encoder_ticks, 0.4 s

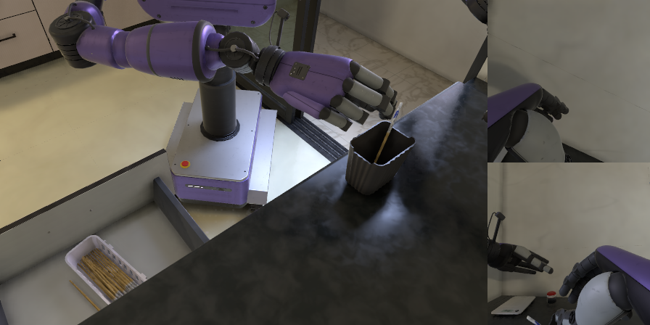R joints 96 -8 -82 76 42 -20 81, 714 524 418, -11 82 -57, 71 46 53, 27, tips 26 57 217, 41 111 219, 11 109 219, -17 70 114, -37 68 103. L joints 47 106 -34 112 43 -39 137, 800 835 471, 85 -25 -46, -32 -95 -7, 168, tips 26 19 216, 37 -182 218, 7 -183 219, -22 -184 213, -49 -181 180. Torso joints 270. Camera 1429 314 970, -67 -9 -74, -13 99 0
3143,1957,1112,2909,2526,1824,2974,27,26,57,217,41,111,219,11,109,219,-17,70,114,-37,68,103,2578,3258,1662,3326,2532,1604,3606,168,26,19,216,37,-182,218,7,-183,219,-22,-184,213,-49,-181,180,270

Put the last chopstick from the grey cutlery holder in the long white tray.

3112,1921,1103,2933,2392,1791,3085,28,27,55,218,41,109,219,11,109,220,-17,70,115,-37,68,104,2578,3257,1661,3326,2530,1604,3607,168,26,18,216,37,-182,218,7,-183,219,-22,-184,213,-49,-181,180,270
